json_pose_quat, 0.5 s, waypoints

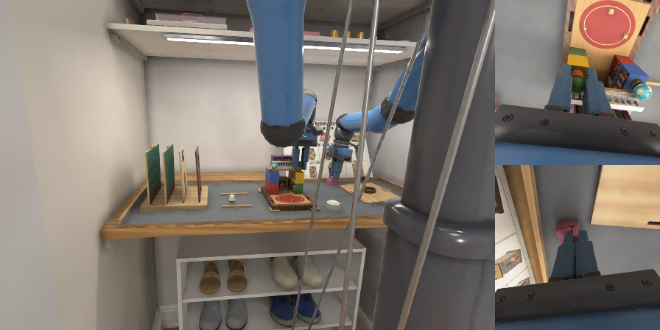R 608 -207 49, -3 14 -99, -97 -25 0, 6. L 467 3 127, -1 2 -100, 2 100 2, 20. Base. Camera -384 322 328, 96 -15 -22, -15 -99 2
{"right": {"position": [0.608, -0.207, 0.049], "rotation": [0.043, -0.789, 0.611, 0.055], "gripper": 0.006}, "left": {"position": [0.467, 0.003, 0.127], "rotation": [0.004, -0.012, -1.000, -0.009], "gripper": 0.020}, "base": [0.000, 0.000, 0.000]}

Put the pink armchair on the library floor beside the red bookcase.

{"right": {"position": [0.608, -0.208, 0.049], "rotation": [0.044, -0.789, 0.610, 0.055]}, "left": {"position": [0.468, 0.003, 0.124], "gripper": 0.016}}
